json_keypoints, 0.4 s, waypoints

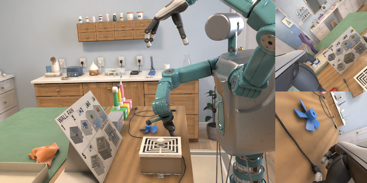R 369 -19 14, -35 -1 -94, 1 -100 0, 16, tips 17 25 106, 17 68 108, 6 44 75. L 375 377 516, 0 0 -100, -100 0 0, 96, tips 15 12 123, 21 -106 124, 4 -106 125. Base. Camera 348 1265 580, 14 -96 -25, -99 -14 -5
{"right": {"points": [410.6, -18.3, 126.9, 368.8, -1.1, 14.3, 369.3, -37.1, 14.4], "thumb": [16.8, 25.0, 106.1], "index": [17.4, 68.4, 107.8], "middle": [6.0, 43.6, 74.6]}, "left": {"points": [375.1, 376.9, 635.7, 317.5, 376.7, 515.5, 433.5, 376.6, 515.8], "thumb": [15.1, 12.0, 123.1], "index": [21.2, -105.6, 124.2], "middle": [4.1, -106.2, 125.3]}, "base": [0.0, 0.0, 0.000]}

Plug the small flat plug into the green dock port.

{"right": {"points": [412.1, -18.5, 107.9, 370.5, -1.1, -4.8, 371.0, -37.3, -4.8], "thumb": [16.6, 24.9, 106.1], "index": [17.3, 68.5, 107.8], "middle": [6.0, 43.8, 75.1]}, "left": {"points": [375.2, 376.9, 635.7, 317.6, 376.7, 515.5, 433.6, 376.6, 515.8]}}
